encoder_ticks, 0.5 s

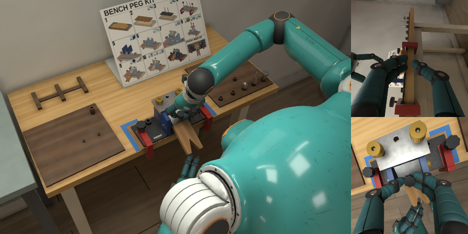R joints 97 35 -84 114 62 -84 -150, 435 -2 103, 37 -1 -93, -27 -96 -10, 16, tips 0 -18 144, 12 15 146, -12 15 146. L joints -5 28 -37 108 -27 17 35, 313 19 -6, 64 -77 0, 1 0 -100, 6, tips 0 12 145, 12 -11 147, -12 -11 147. Torso joints 460. Base. Camera -166 425 934, 54 -37 -75, -53 -85 3
3156,2449,1090,3346,2753,1087,337,16,0,-18,144,12,15,146,-12,15,146,1987,2364,1632,3282,1739,2246,2450,6,0,12,145,12,-11,147,-12,-11,147,460,0,0,2048

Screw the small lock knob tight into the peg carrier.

3154,2448,1089,3345,2751,1089,337,1,0,-6,141,12,5,142,-12,6,143,1988,2364,1632,3282,1739,2246,2451,7,0,12,145,12,-12,147,-12,-11,147,460,0,0,2048
